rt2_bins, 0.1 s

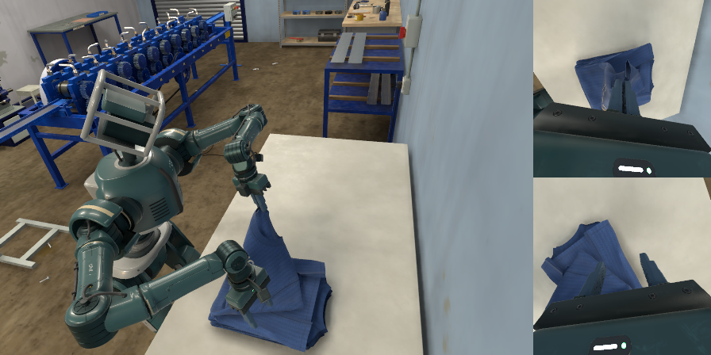R 507 -260 1014, 25 0 -97, -34 -94 -9, 60. L 430 41 1109, 28 2 -96, 89 -39 25, 3. Base. Camera 718 -745 1817, -26 77 -58, 96 27 -7

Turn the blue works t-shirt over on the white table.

0 128 128 128 128 128 128 116 118 131 130 126 128 136 255 128 128 128
